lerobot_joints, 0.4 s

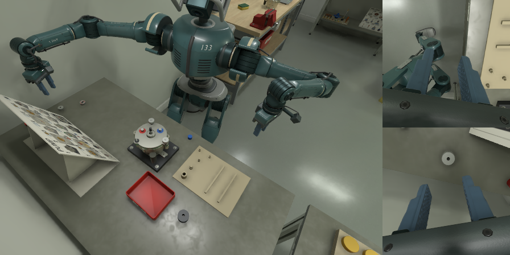R joints 86 74 -81 67 -93 94 67, 449 -577 130, 0 0 -100, 96 28 0, 41. L joints 119 99 -101 136 -80 106 -76, 262 375 181, -1 0 -100, 91 -41 -1, 32. Torso joints 407. Base. Camera 834 307 777, -59 -23 -77, -43 90 6
{"right_j1.pos": 85.7, "right_j2.pos": 73.9, "right_j3.pos": -80.8, "right_j4.pos": 67.4, "right_j5.pos": -93.3, "right_j6.pos": 94.3, "right_j7.pos": 66.9, "right_grip.pos": 37, "left_j1.pos": 119.2, "left_j2.pos": 99.2, "left_j3.pos": -100.9, "left_j4.pos": 135.6, "left_j5.pos": -79.6, "left_j6.pos": 106.0, "left_j7.pos": -76.0, "left_grip.pos": 29, "t1.pos": 407.3, "forward.pos": 0.0, "left.pos": 0.0, "turn_left.pos": 0.0}

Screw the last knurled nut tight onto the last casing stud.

{"right_j1.pos": 80.7, "right_j2.pos": 73.0, "right_j3.pos": -85.6, "right_j4.pos": 66.6, "right_j5.pos": -90.9, "right_j6.pos": 84.9, "right_j7.pos": 25.1, "right_grip.pos": 37, "left_j1.pos": 119.2, "left_j2.pos": 99.2, "left_j3.pos": -101.0, "left_j4.pos": 135.7, "left_j5.pos": -79.7, "left_j6.pos": 105.9, "left_j7.pos": -76.0, "left_grip.pos": 29, "t1.pos": 407.8, "forward.pos": -0.1, "left.pos": 0.1, "turn_left.pos": 0.0}
